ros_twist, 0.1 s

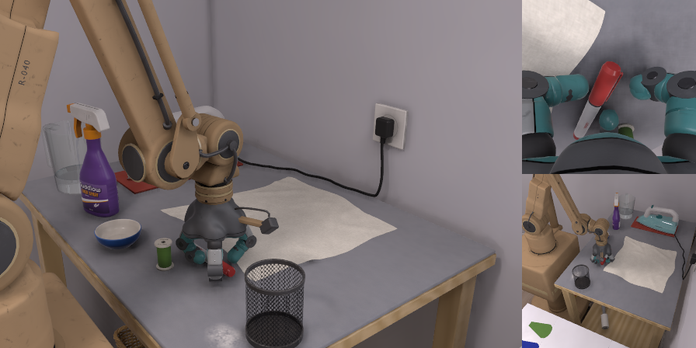R 394 58 878, -1 0 -100, -100 7 1, 45, tips 0 -33 110, 29 17 109, -29 17 109. Camera -31 -618 1355, 57 74 -37, 79 -61 0

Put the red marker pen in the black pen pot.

twist: {linear: {x: 0.000, y: 0.000, z: -0.028}, angular: {x: 0.00, y: 0.00, z: 0.00}}
gripper: {position: 0.045}
thumb: {thumb_x: 0.000, thumb_y: 0.000, thumb_z: 0.000}
index: {index_x: 0.000, index_y: 0.000, index_z: 0.000}
middle: {middle_x: 0.000, middle_y: 0.000, middle_z: 0.000}
